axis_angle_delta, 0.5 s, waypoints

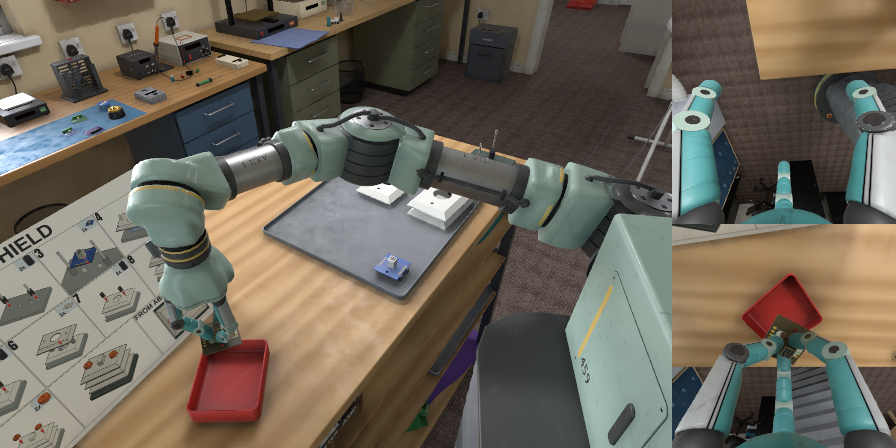R 594 -46 141, 0 0 -100, -82 -57 0, 10, tips 0 -9 146, 13 7 147, -12 7 147. L 579 329 220, 0 0 -100, 0 -100 0, 142, tips 0 82 147, 71 -41 147, -71 -41 147. Base. Camera 306 306 655, 20 -75 -62, -97 -22 -5

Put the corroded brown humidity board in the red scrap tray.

right position: 0.2 -0.2 -3.1; rotation: -0.01 0.00 -1.00 27.6; gripper: 0.0; thumb: 0.0 0.4 -0.2; index: -1.6 -0.4 -0.8; middle: 1.6 -0.4 -0.8
left position: 0.0 0.1 -0.1; rotation: -0.72 0.63 0.29 0.1
base: 0.0 0.0 0.0
